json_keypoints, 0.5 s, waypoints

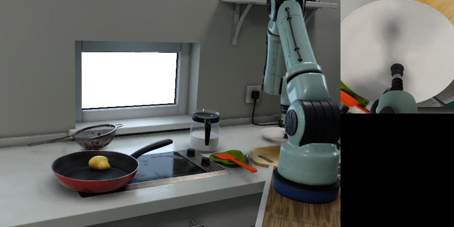R 326 -546 68, 0 -1 -100, -98 -19 0, 0. Camera 318 1025 497, 29 -93 -23, -95 -30 5
{"arm": {"points": [326.0, -545.3, 187.8, 336.2, -544.3, 67.8, 316.6, -548.0, 67.8]}}

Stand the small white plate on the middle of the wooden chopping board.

{"arm": {"points": [287.3, -515.1, 170.7, 297.4, -513.4, 50.7, 277.7, -517.0, 50.6]}}
